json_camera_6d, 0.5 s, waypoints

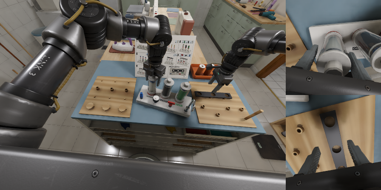R 433 -51 639, 0 59 80, 8 -80 59, 62. L 59 -83 613, 0 60 80, 80 48 -36, 68. Camera 1466, 0 -60 -80
{"right": {"position": [0.433, -0.051, 0.639], "rotation": [-0.997, -0.066, 0.051, 0.083, -0.802, 0.592], "gripper": 0.062}, "left": {"position": [0.059, -0.083, 0.613], "rotation": [0.606, -0.638, 0.475, 0.796, 0.485, -0.363], "gripper": 0.068}}

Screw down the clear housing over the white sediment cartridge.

{"right": {"position": [0.433, -0.051, 0.638], "rotation": [-0.997, -0.066, 0.051, 0.083, -0.802, 0.592], "gripper": 0.062}, "left": {"position": [0.059, -0.082, 0.613], "rotation": [0.568, -0.661, 0.491, 0.823, 0.454, -0.340], "gripper": 0.028}}
